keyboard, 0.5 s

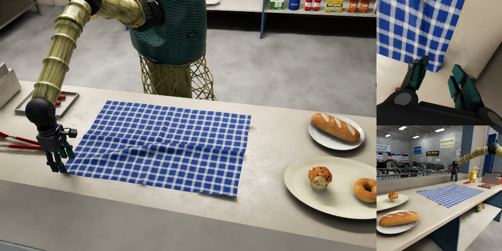R -503 879 835, 0 100 0, -18 0 -98, 56. Camera 940, -4 66 75, 100 6 0

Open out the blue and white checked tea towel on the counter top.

> d54 r25 w37 q12 z35
